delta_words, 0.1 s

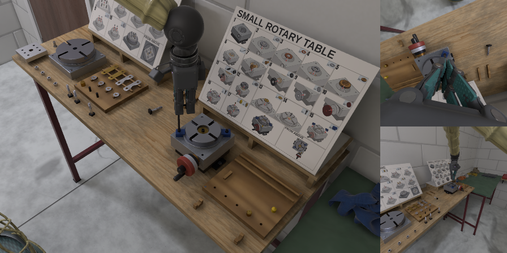R -13 609 669, 0 100 1, -14 -1 99, 4. Base. Camera 1650, 0 71 70, 100 0 0

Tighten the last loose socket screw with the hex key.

R left 1 near 1 cw 9 close 4 B500500500
